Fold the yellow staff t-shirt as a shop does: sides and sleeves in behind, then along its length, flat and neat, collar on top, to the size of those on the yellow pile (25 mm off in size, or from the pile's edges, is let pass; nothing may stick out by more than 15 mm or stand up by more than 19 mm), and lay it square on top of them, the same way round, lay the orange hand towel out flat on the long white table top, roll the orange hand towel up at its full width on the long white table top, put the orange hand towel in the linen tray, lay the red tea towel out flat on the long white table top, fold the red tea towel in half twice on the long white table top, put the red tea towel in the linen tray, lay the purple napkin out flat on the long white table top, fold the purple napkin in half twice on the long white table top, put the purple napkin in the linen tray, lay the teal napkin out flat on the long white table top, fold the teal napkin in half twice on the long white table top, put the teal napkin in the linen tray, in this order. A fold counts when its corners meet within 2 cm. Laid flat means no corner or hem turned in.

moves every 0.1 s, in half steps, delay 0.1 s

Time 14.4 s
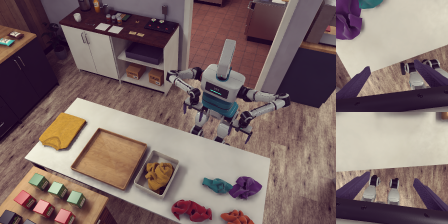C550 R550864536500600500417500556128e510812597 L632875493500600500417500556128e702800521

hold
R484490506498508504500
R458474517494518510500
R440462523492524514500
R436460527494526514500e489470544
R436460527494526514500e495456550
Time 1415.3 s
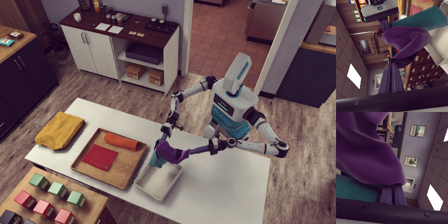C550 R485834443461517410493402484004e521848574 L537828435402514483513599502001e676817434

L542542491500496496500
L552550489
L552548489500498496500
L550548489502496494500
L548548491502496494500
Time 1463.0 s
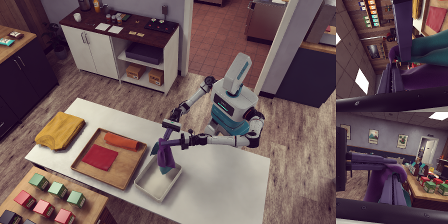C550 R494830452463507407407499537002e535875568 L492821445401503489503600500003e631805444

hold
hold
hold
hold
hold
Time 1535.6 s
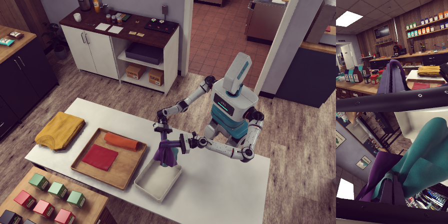C550 R496848452508527404583551521002e532869568 L491821446401489489489502599003e630842438

R500508500511508468500 L502494500520504506500
R502510500511508466500 L500496500520504506500
R500510500511510466500 L500494498522502506500
R500510500511510466500e494492498 L500494500522502506500
R500510500511510466500 L500494500520502508500
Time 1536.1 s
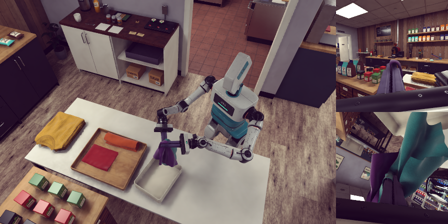C550 R497847452509530405596523516002e531866566 L491821446401488489491482598003e629846439

R500512500511510466500 L500492500520502508500
R500512500511508468500 L502492500520502506500
R500516500510504478500 L502492500514502504500
hold
hold
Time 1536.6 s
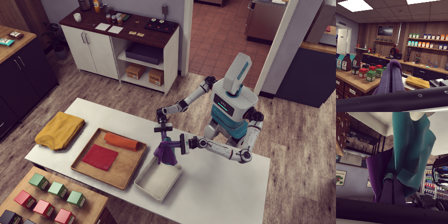C550 R497846452511533406599502512002e531864565 L491821446401487489493470595003e629849440

hold
R500518502
hold
hold
hold
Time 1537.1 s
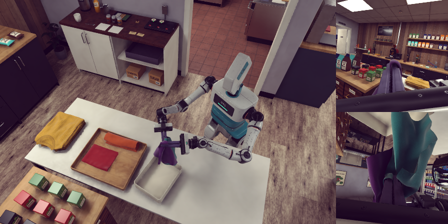C550 R497846452511532406599502512002e531864565 L491821446401487489493470595003e629849440

hold
hold
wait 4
R498522502
R498524504
R498526504
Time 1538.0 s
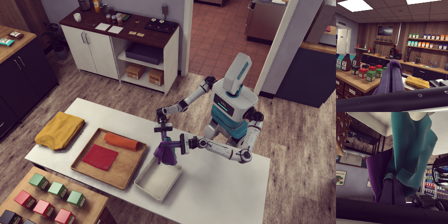C550 R497846452511532406599502512002e531865565 L491821446401487489493470595003e629849440

R498528504
hold
hold
R498524502
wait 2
R498526504
R498530504
R498530504
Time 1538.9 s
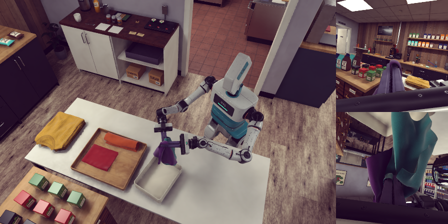C550 R497847452511532406599502512002e531866566 L491821447401487489493470595003e629849440

R498530504
R498530504
hold
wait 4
R498532504
R498534506
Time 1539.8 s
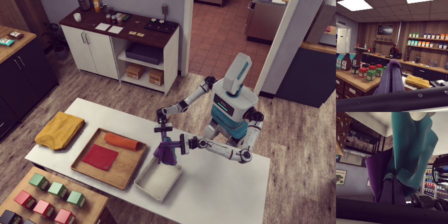C550 R497848453511531406599502512002e531866566 L491822447401488489493470595003e629849439

R496536506
R496538506
hold
hold
hold
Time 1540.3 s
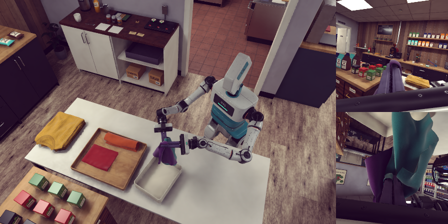C550 R497849453511531405599502512002e531867566 L491822447401488489493471595003e629849439

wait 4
R498538504
R498542506512502498500
R498544508
R498544508514500496500
R496544508
hold
